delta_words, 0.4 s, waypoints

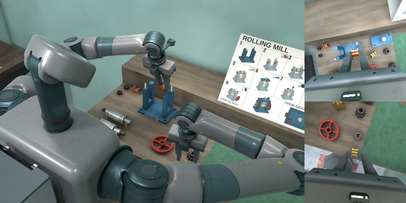R 141 929 786, 7 98 16, 91 0 -41, 51. L 60 829 1104, 18 95 26, 81 0 -59, 27. Base. Camera 1008, 1 64 77, 100 -1 0

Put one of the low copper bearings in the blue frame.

R right 0 L right 22 down 18 away 7 tipaway 1 ccw 2 close 26 B500500500
